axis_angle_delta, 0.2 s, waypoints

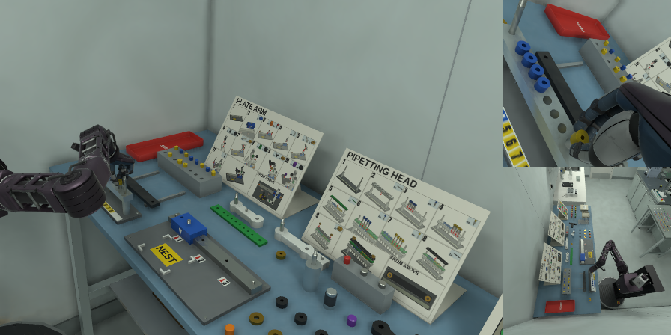R 402 -183 110, 1 0 -100, 93 36 1, 10, tips 13 28 105, 21 50 106, 5 50 106, -8 35 50, -18 34 45. Base. Camera -198 -1293 800, 65 61 -45, 71 -70 7

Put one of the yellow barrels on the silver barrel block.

position: 0.0 0.0 -1.4; rotation: 0.80 0.60 0.00 0.4; gripper: 0.0; thumb: 0.1 0.8 -0.2; index: -0.2 -0.4 -0.2; middle: 0.0 -0.3 -0.1; ring: 0.0 0.0 0.0; little: 0.0 0.0 0.0
base: 0.0 0.0 0.0
